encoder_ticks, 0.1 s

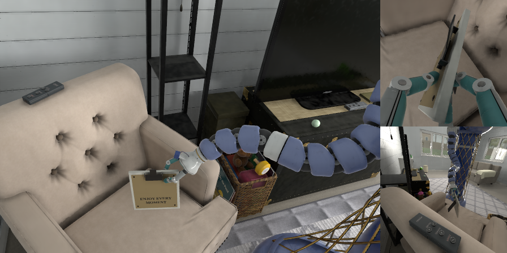R joints 4 -1 -22 23 -8 -19 53, 699 120 366, 58 45 -67, 42 -88 -23, 5, tips 0 -15 146, 8 6 143, -2 7 145. Torso joints 575. Camera 384 729 1202, 29 -71 -64, -89 -44 9
2092,2039,1792,2311,1960,1831,2651,5,0,-15,146,8,6,143,-2,7,145,575

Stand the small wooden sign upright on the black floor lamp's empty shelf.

2090,2039,1791,2313,1961,1830,2650,34,0,17,124,-22,-13,115,29,-16,110,602
